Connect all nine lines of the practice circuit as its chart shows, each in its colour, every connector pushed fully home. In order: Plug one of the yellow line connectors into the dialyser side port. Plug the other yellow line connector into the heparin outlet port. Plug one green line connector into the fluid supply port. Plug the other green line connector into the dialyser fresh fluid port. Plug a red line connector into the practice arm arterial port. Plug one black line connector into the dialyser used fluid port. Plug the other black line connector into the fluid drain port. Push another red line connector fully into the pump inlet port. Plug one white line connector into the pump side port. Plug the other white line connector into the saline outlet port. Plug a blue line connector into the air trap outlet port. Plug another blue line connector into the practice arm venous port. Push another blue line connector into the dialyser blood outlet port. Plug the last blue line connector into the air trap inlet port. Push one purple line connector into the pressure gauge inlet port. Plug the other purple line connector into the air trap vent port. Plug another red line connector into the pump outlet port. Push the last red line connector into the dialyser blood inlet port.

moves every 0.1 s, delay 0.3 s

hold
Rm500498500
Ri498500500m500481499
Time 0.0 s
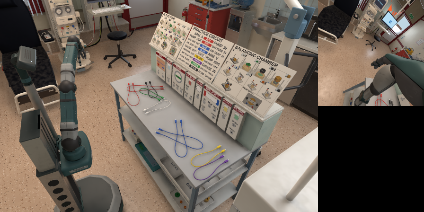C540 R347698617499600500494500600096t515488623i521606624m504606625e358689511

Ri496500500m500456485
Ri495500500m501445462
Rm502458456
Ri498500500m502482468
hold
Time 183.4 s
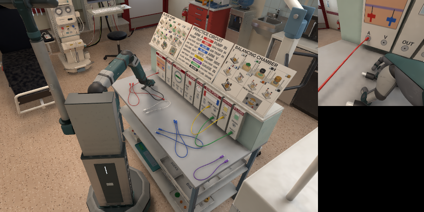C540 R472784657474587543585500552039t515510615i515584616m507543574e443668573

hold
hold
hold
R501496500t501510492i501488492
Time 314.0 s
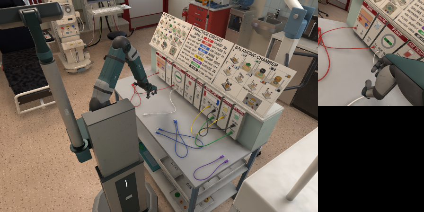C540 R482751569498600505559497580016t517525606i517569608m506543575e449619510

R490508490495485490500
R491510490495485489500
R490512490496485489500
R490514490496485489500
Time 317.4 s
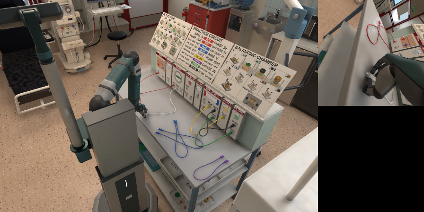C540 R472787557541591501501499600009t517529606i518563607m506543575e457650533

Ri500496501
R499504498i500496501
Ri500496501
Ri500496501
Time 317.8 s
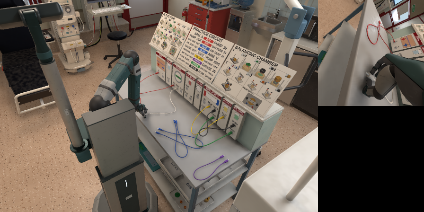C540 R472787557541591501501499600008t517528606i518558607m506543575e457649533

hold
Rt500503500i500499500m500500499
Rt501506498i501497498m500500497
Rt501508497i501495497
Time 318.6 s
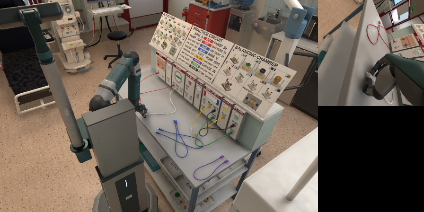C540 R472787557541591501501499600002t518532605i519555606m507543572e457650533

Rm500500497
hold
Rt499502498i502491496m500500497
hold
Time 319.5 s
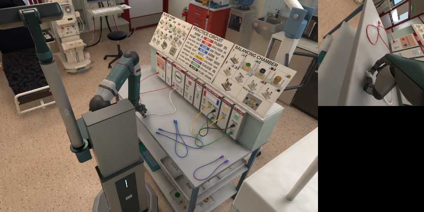C540 R472787557541591501501498600002t518533606i520555607m507544564e457649533

R502504499499511510500
R502504499500513511500
R502503498501514511500
R502503498502515511500
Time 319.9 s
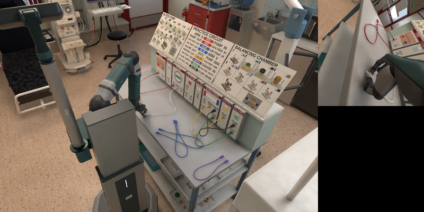C540 R472787557534594498509499600002t518533606i520555607m507545563e457648532

R502503499503515511500
R502503499503515510500
R503503499504515510500
R503502498504515509500
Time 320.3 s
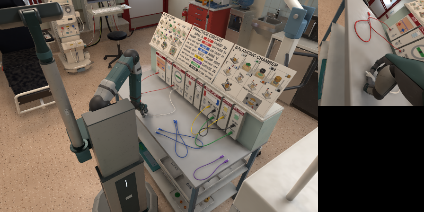C540 R471787557517598495530499596002t518533606i520555607m507545563e458647531

R502502498505515509500
R501502498505516509500
R500502498506515509500
R500501498507515508500t501503499i500492497
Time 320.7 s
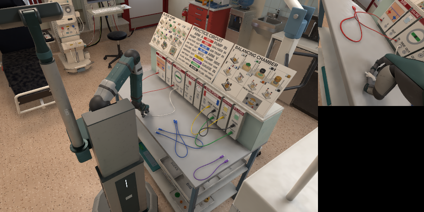C540 R472787557501600500552499585002t517533606i520555607m507545563e459647530

R500501498507515508500i500493497
R500501499507515508500
R500502499508515508500t501504498i502491495
R500503499509514507500
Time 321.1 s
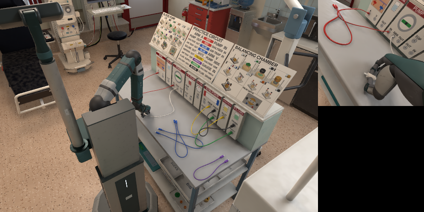C540 R471788557491599510568499574000t517534606i519553607m507545563e461648530

R500503498510514507500
R500504498510514507500
R499504499511513507500
R499504499512513506500
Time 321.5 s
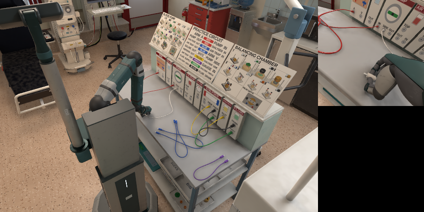C540 R471787557483595525582499558001t516534606i519555608m507545563e462651530

R499504499513512506500
R499505499513512506500
R499505499513510505500
R499505499511508504500
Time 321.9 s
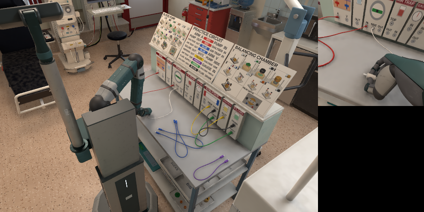C540 R471787558481587546592499539001t516534606i519555609m507545563e464656532

R499504500507505502500
R499504500
hold
Ri502488493
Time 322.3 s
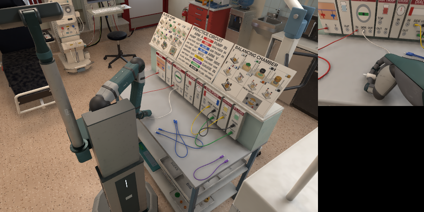C540 R471787558483578560596500528001t517534606i519556609m507545563e465663533

hold
hold
hold
hold
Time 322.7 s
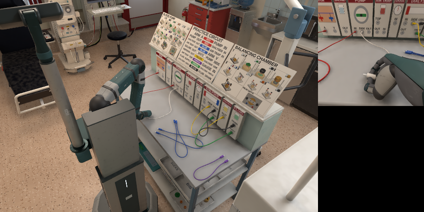C540 R471787558483577561596499528001t517534606i519555608m507545563e465663533

hold
Rt502509496i504483489
Rt502515492i505478484
Ri505478483
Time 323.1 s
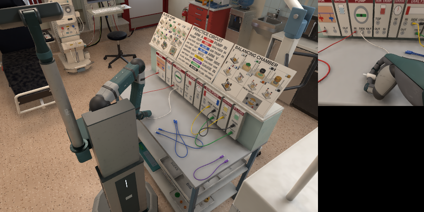C540 R471787558483577561596499528002t517534606i519555608m507545563e465663533

Rt502516492i505479485
hold
hold
hold
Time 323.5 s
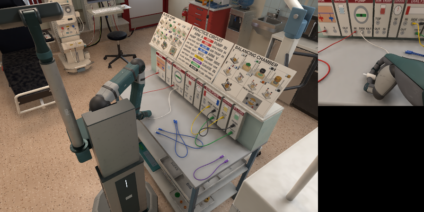C540 R471787558483577561596499527001t518534606i519555608m507545563e465663533

hold
hold
hold
hold
hold
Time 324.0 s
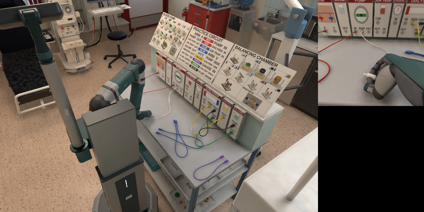C540 R471787558483577561596500527001t518534606i519555608m507545563e465663533

hold
hold
hold
hold
hold
hold
hold
hold
Ri505479484
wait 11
Rt501515492
hold
hold
hold
hold
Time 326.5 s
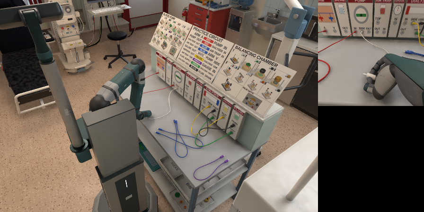C540 R471787558483577561596500527001t518534606i519555608m507545563e465663533

R501498501501500499500
R503492503502500499500
R504484505504501498500t501514493i505480484
R505479506505501498500t500510496i504483488m500501499
R507473511506502499500t500505498i503487491m500501498
R511468519506503501500i503487491m500501499
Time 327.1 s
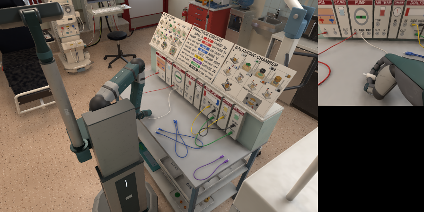C540 R472784560484576564596497527001t517533607i519554608m507545563e465661533

R514467526506503503500
R517469530505504505500t501507495i503488492m500500501
R519470532505504506500
R519471532504504506500
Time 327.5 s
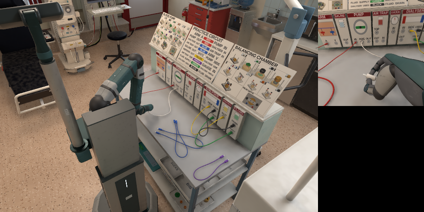C540 R477769569486569571597497523003t516532609i519553607m507546562e462650530

R518473528503504505500
R516476522503503504500
R510485512502502502500
R504495504500501501500
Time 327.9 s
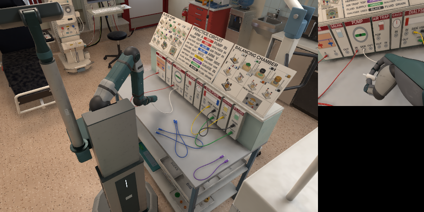C540 R484758581484564575598504517003t517532608i519553607m507546562e459639525

hold
hold
hold
hold
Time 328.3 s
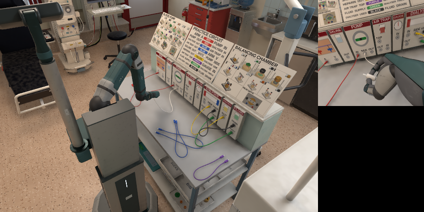C540 R487754584484563576599506516003t517532608i519553607m507546562e458636523

Ri502488493
R500500499
hold
hold
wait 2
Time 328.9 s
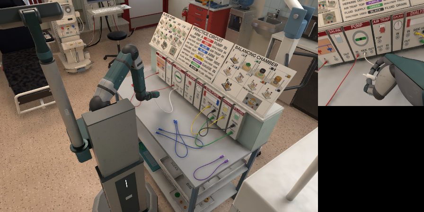C540 R487754584484563576599506516003t517532608i520553607m507546562e458636523

B504500500
B515500500
Rt501508495i501489494 B530500500
B543500500
B552500501
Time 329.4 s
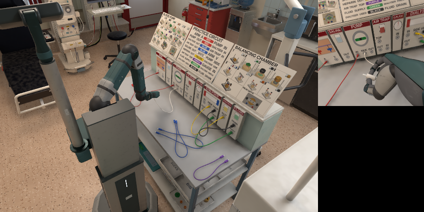C540 R486754584484563576599506516003t517532608i520553607m507546562e456636525

B557500501
B555500501
B548500500
B536500500
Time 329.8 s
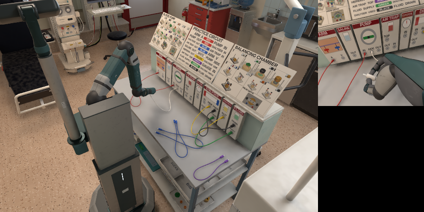C540 R476754601484563576599506516003t517532608i519553608m507546562e445636543

B521500500
hold
hold
hold
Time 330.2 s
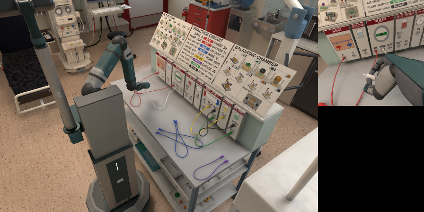C540 R465755617484563576599506516003t517532608i519553608m507546562e436636556

hold
hold
hold
hold
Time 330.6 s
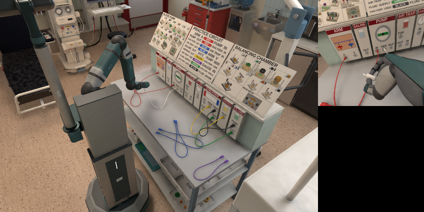C540 R465754617484563576599506516003t517532608i519553608m507546562e436636556

Rt501509494i502489494
hold
hold
hold
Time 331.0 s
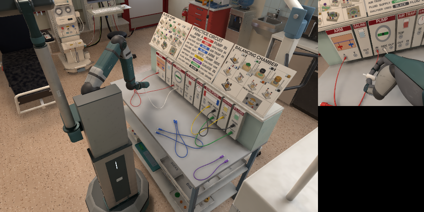C540 R465754617484563576599506516003t517532608i519553608m507546562e436636556

hold
hold
hold
R506499506500503506500
